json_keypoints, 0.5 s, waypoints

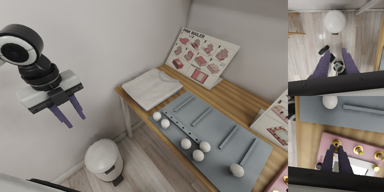R 299 -437 79, 0 1 -100, 79 -62 0, 13. L 319 303 224, 0 0 -100, 86 -51 0, 36. Base. Camera 148 19 587, 67 16 -73, 23 -97 0
{"right": {"points": [298.9, -437.6, 198.6, 285.7, -426.6, 78.7, 312.0, -447.2, 78.5]}, "left": {"points": [319.3, 302.6, 343.8, 343.3, 288.6, 223.8, 295.4, 316.6, 223.8]}, "base": [0.0, 0.0, 0.000]}

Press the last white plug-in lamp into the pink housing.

{"right": {"points": [300.6, -437.2, 178.1, 292.6, -430.3, 58.1, 308.6, -442.9, 58.1]}, "left": {"points": [319.4, 302.6, 343.8, 343.3, 288.5, 223.8, 295.4, 316.6, 223.8]}}
